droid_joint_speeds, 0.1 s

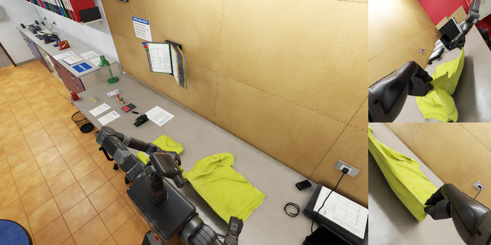R joints 1 73 -61 132 -35 -41 90, 288 -219 111, 32 12 -94, 88 32 34, 0, tips 16 40 124, 21 51 126, 5 47 126, -12 46 122, -28 88 110. L joints 14 99 -55 126 12 25 47, 290 254 242, 25 -43 -87, -43 75 -50, 0, tips 11 -43 124, 21 -49 125, 3 -51 126, -12 -47 122, -27 -49 109. Torso joints 381. Base. Camera -173 -370 1359, 49 55 -68, 71 -70 -6

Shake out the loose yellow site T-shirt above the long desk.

[0.01, 0.02, 0.00, 0.02, 0.02, -0.01, -0.01, 1.00, 0.000, 0.000, 0.000, 0.000, 0.000, 0.000, 0.000, 0.000, 0.000, 0.000, 0.000, 0.000, 0.000, 0.000, 0.000, -0.66, 0.13, 0.57, 0.01, 0.44, 0.05, -0.39, 1.00, 0.000, 0.000, 0.000, 0.000, 0.000, 0.000, 0.000, 0.000, 0.000, 0.000, 0.000, 0.000, 0.000, 0.000, 0.000, -0.007, 0.000, 0.000, 0.00]
